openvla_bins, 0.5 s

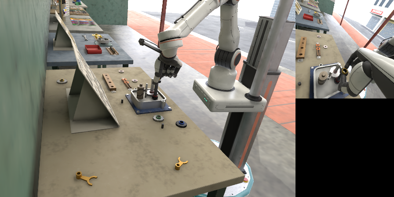R 48 -81 1079, -25 80 54, 36 -44 82, 15, tips 25 41 155, 24 92 157, 9 64 89, -15 62 79, -31 59 72. Base. Camera 534, 9 -89 -45

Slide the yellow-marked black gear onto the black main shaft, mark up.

128 128 128 128 128 128 1 128 121 131 127 135 132 128 128 128 128 128 128 128 128 128 128 128 128
